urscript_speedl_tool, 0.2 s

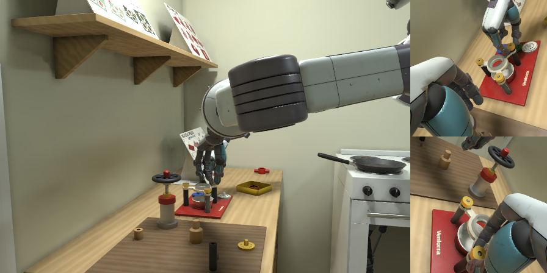R 37 344 1370, 0 100 0, -71 0 -71, 9, tips 23 37 153, 23 79 154, 9 56 79. L 18 268 1113, 0 100 0, 52 0 -85, 49, tips 21 -23 153, 30 -93 155, 6 -93 154. Base. Camera 457, 0 12 99, 100 1 0

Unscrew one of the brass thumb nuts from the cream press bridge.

speedl(in_tool([0.000, 0.001, -0.003, 0.00, -0.01, -1.48]), a=5) # right
rq_move(255) # right
set_thumb([0.000, 0.000, 0.000]) # right
set_index([0.000, 0.000, 0.000]) # right
set_middle([0.000, 0.000, 0.000]) # right
speedl(in_tool([0.000, 0.000, 0.000, 0.00, 0.00, 0.00]), a=5) # left
rq_move(149) # left
set_thumb([0.000, 0.000, 0.000]) # left
set_index([0.000, 0.000, 0.000]) # left
set_middle([0.000, 0.000, 0.000]) # left
set_base([0.000, 0.000, 0.00])
